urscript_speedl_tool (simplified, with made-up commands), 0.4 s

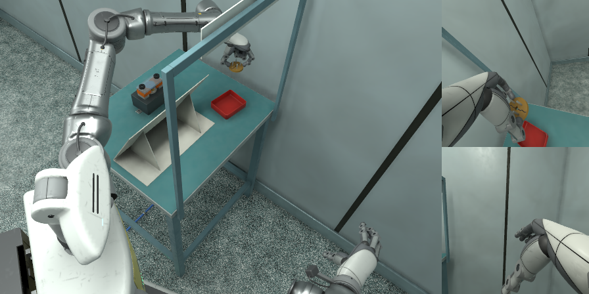R 367 884 365, 5 70 71, 81 -45 39, 104, tips 9 -10 133, 25 112 135, 7 113 135, -11 113 131. L 100 890 1046, -1 100 -2, -100 -1 -10, 28, tips 15 -20 123, 17 -80 124, 7 -49 67, -11 -47 60. Base. Camera 1220, 4 80 60, 100 -5 0

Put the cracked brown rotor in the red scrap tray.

right: speedl(in_tool([0.000, 0.000, 0.000, 0.00, 0.00, 0.00]), a=5)
right: rq_move(0)
right: set_thumb([0.000, 0.000, 0.000])
right: set_index([0.000, 0.000, 0.000])
right: set_middle([0.000, 0.000, 0.000])
right: set_ring([0.000, 0.000, 0.000])
left: speedl(in_tool([-0.119, -0.165, 0.091, -0.01, 0.00, -1.08]), a=5)
left: rq_move(223)
left: set_thumb([0.000, 0.000, 0.000])
left: set_index([0.000, 0.000, 0.000])
left: set_middle([0.000, 0.000, 0.000])
left: set_ring([0.000, 0.000, 0.000])
set_base([0.000, 0.000, 0.000])
